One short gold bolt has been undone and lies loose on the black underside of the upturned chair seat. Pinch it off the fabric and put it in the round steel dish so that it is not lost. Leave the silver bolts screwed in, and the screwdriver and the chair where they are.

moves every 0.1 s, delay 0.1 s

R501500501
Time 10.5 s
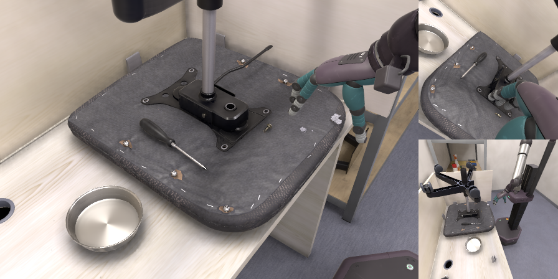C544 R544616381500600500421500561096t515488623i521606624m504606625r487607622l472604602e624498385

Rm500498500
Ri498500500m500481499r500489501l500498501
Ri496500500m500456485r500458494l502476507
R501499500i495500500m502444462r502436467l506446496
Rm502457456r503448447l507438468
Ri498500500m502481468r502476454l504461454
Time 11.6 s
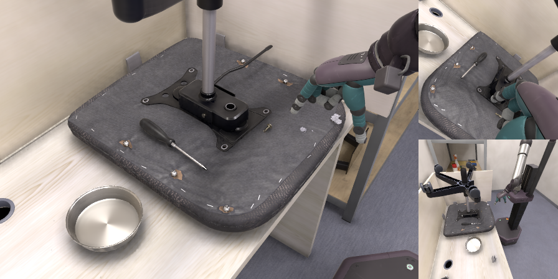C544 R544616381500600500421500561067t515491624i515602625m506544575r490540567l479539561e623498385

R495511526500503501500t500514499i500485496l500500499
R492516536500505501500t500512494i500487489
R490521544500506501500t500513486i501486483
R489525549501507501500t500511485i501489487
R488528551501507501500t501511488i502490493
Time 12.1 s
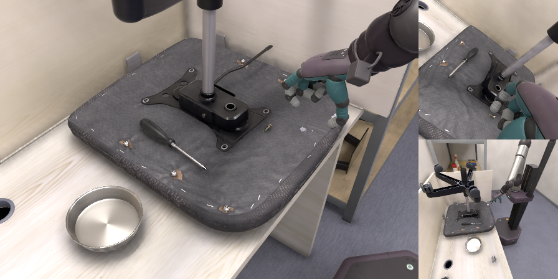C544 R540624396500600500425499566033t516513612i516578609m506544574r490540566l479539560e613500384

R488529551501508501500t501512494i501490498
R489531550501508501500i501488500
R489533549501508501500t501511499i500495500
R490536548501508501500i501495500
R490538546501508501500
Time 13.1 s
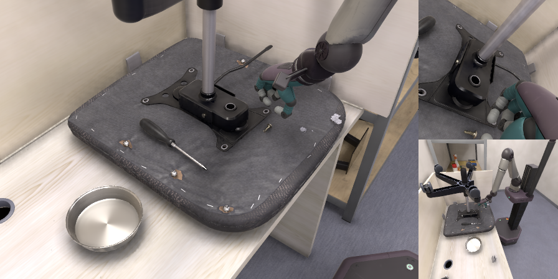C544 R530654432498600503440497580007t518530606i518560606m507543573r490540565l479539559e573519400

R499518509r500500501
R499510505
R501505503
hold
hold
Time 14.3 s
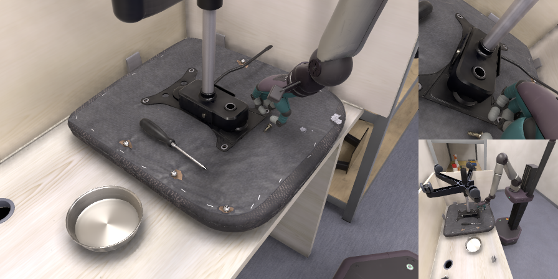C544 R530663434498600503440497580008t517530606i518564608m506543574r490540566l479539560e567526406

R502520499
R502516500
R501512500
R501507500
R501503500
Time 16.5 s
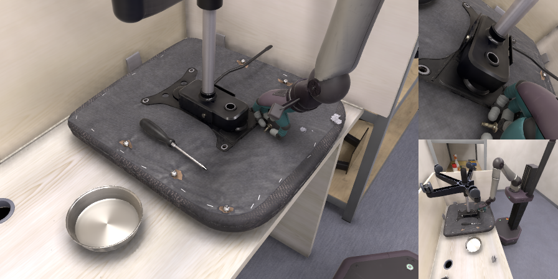C544 R531671434498600503440496580008t517530606i518564608m506543574r490540566l479539560e562533410

Ri501495500
Ri501495500
Ri500495500
Rt500501500i500495500
Rt500502500i500495500
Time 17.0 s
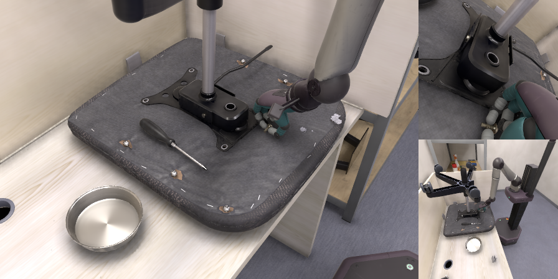C544 R531671434498600503440496580000t517535606i519556608m506543574r490540566l479539560e562533410

Rt500503500
R502501500t500501500i500500501
R502501500i500499499m500500499r500500499l500500499
Rt501502498i501497498m500500497r500500497l501500497
hold
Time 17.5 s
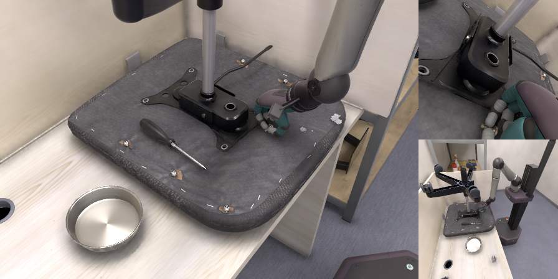C544 R531671434498600503440496580000t517537606i519554608m506543574r490540566l479539559e562533410

Rt501503499i501496499m500500497r500500497
Ri500497499m500500497r500500497l500500497
Rm500500497
R501498500m500500497r500500497
R501495500m500500497r500501497l500501498
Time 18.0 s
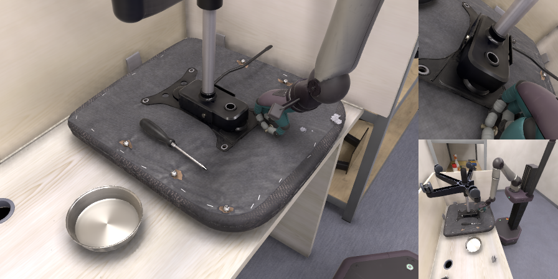C544 R531671434498600503440496580000t518537606i519552607m506543569r490540561l479539555e562533410

R501489500
R501482500t500504499i500497499m500500497
R501476500
R502473500m500501498r499501499l500501499
R501477500i501496498
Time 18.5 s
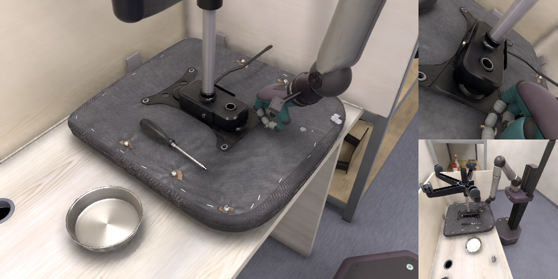C544 R531665434498600503440496580000t518538606i519552608m507544565r490541558l479540553e567527406

R501486501
hold
R501498500
hold
hold
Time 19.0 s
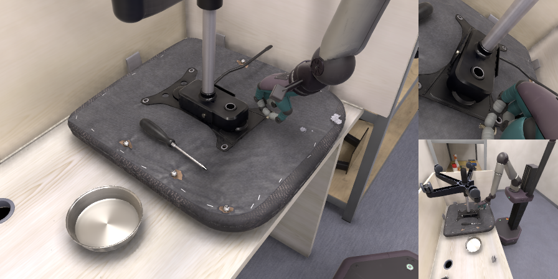C544 R531660434498600503440496580000t518538606i519552608m507544564r490542558l478541552e569524405

R495498492500498500500
R487497484500496500500
R475496473500493500500
R467495465500491500500
R458496459500489500500
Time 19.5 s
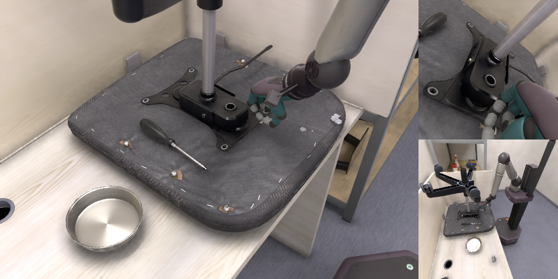C544 R523659426498600503435496575000t518538606i519552608m507544564r490542558l478541552e567524398

R454496456500488500500
R450497456499487501500
R448498456499487501500
R447500458500487501500
R445501459500487500500
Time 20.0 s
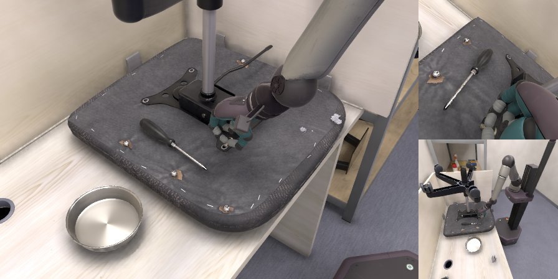C544 R502658408497600502422496562000t518538606i519552608m507544564r490542558l478541552e563527385

R445502460500487500500e484521473
R443503462500487501500e484523478
R443505464500487501500
R442507465500487501500
R441509466499486501500
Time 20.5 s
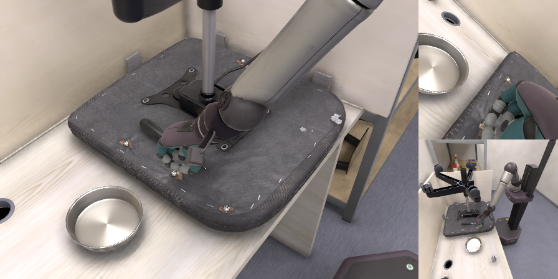C544 R477661391497600502411497546000t518538606i519552608m507544564r490542558l478541552e555538376

R441511470500487501500
R444513475500488501500
R449515480500491500500
R457515485
R466514490
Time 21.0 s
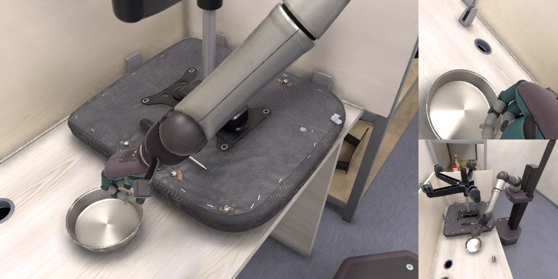C544 R452668379497600501405497531000t518538606i519552608m507544564r490542558l478541552e546556387

R476511494500499501500
R484508497
R492504500
hold
hold
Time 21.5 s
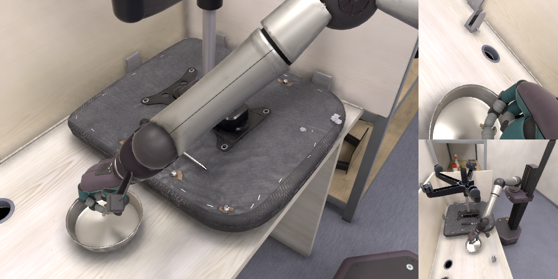C544 R446671378497600501405497530000t518538606i519552608m507544564r490542558l478541552e543565389

hold
R501506500
R501514500
R501520500
R500522500e497519494
R501520500e497518494
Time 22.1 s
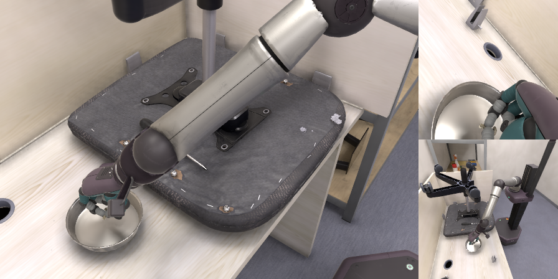C544 R446677378497600501405497530000t518538606i519552608m507544564r490542558l478541552e542570388

R501516499e497516494
R501511500
R501506500
R501503500
hold
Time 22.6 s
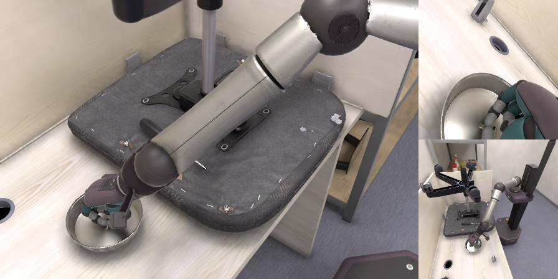C544 R445682378497600501405496530000t518538606i519552608m507544564r490542558l478541552e541574387

hold
R502500500t500502499
R502499500t500501500i500499500
Rt500499500i500501500
R502498500t500497500i500503500
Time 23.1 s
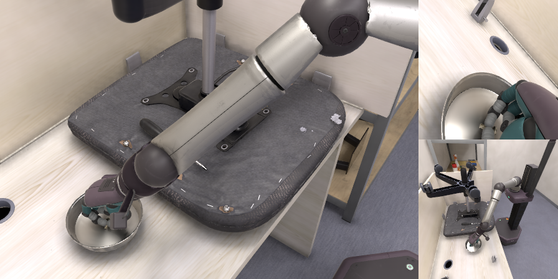C544 R445682378497600501405496530000t517538606i519552608m507544564r490542558l478541552e541574386

R502494500t500494501i499505500
R502487500t500488500i498516499m500499504r500500502l501499502
R502475500t500492500i498513500m500500506l501498503
R504465500i499508500m500500506r500499506l500499506
R509454498m500500506l500499504
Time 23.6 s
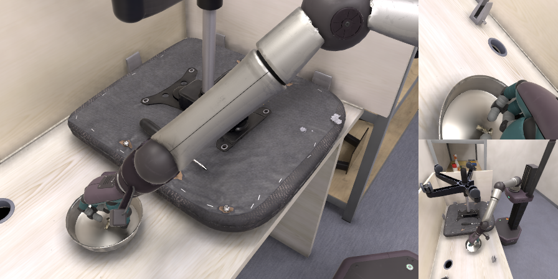C544 R446677378497600501405496530013t517527606i518567607m507544568r490542560l479539555e542568387

R516449496r500499505l500500503e513453502
R525449492m500500503r500500502l501500502e517447496
R533455490r500500502e521447492
R536465489e521454490
R533475491e518465490
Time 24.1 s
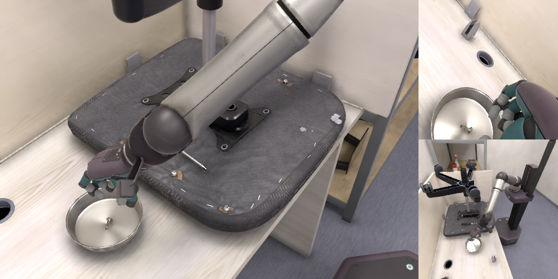C544 R454657375496600501405496530013t517527606i517567608m506544574r490541565l479539559e550546386

R523486494
R512493497
hold
hold
hold
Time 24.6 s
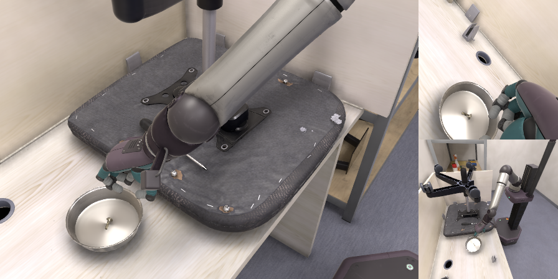C544 R461652373496600501405496530013t517527606i517567608m506544574r490541566l479539559e553541384

hold
hold
hold
hold
hold
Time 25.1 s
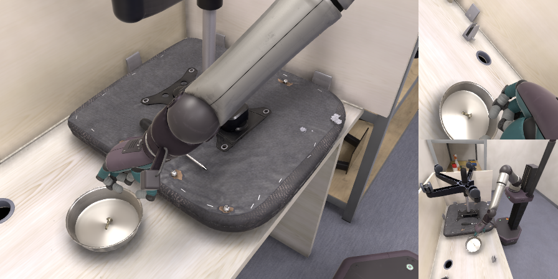C544 R461652373497600501405496530013t517527606i517567608m506544574r490541566l479539559e553541384

hold
hold
hold
hold
hold
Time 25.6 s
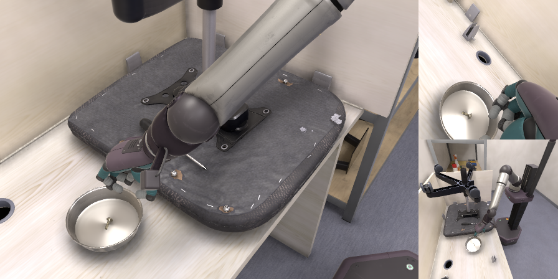C544 R461652373497600501405496530013t517527606i517567608m506544574r490541566l479539559e553541384

done
